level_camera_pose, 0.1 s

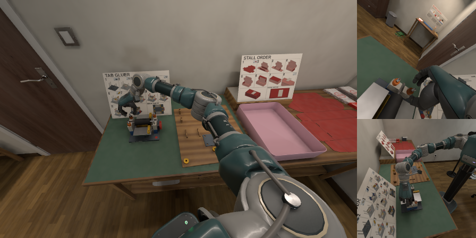R -281 481 490, -5 100 1, -100 -4 -9, 33, tips 14 23 124, 24 71 125, 6 71 125, -10 40 65, -21 39 59. Base. Head -30 47. Camera 620, 0 73 68, 100 0 0
R430620372495600501400496491033t500500500i500500500m500500500r500500500l500500500 B500500500 E500500

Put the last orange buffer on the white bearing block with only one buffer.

R437613370495600501401495488032r500501501
